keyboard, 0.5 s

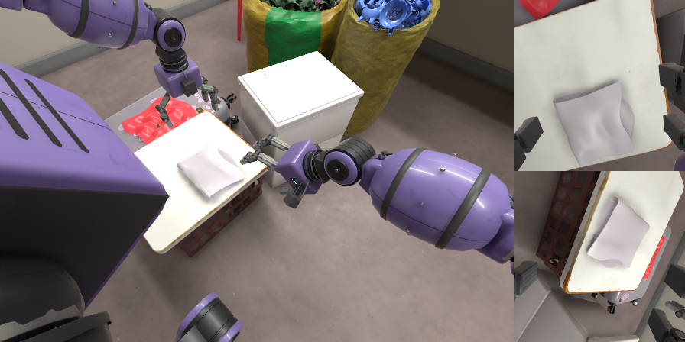R 24 531 336, -55 74 37, -62 -67 41, 128. L -198 522 537, 0 100 0, 77 0 63, 128. Camera 984, 0 84 54, 100 0 0

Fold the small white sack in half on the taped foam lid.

esc
